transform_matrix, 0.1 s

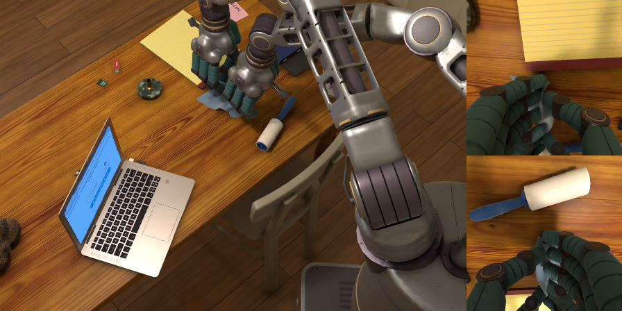R 605 491 58, 7 10 -99, -75 67 1, 0, tips 0 -12 229, 37 9 232, 0 16 234, -37 9 232. L 690 586 59, -7 -6 -100, 74 -67 -1, 0, tips 0 11 229, 37 -7 232, 0 -16 236, -37 -8 232. Camera -635 497 1679, 54 2 -84, 6 -100 2
right matrix: -0.662 -0.746 0.073 0.605 -0.739 0.666 0.099 0.491 -0.122 0.012 -0.992 0.058; gripper: 0.000; thumb: 0.000 -0.012 0.229; index: 0.037 0.009 0.232; middle: 0.000 0.016 0.234; ring: -0.037 0.009 0.232
left matrix: 0.668 0.741 -0.068 0.690 0.739 -0.671 -0.056 0.586 -0.087 -0.013 -0.996 0.059; gripper: 0.000; thumb: 0.000 0.011 0.229; index: 0.037 -0.007 0.232; middle: 0.000 -0.016 0.236; ring: -0.037 -0.008 0.232

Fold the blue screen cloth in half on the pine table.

right matrix: -0.662 -0.745 0.075 0.621 -0.739 0.667 0.098 0.476 -0.123 0.010 -0.992 0.049; thumb: 0.000 -0.008 0.227; middle: 0.000 0.009 0.232; ring: -0.037 0.011 0.232
left matrix: 0.669 0.741 -0.061 0.707 0.739 -0.671 -0.054 0.572 -0.081 -0.009 -0.997 0.050; thumb: 0.000 0.004 0.226; middle: 0.000 -0.007 0.232
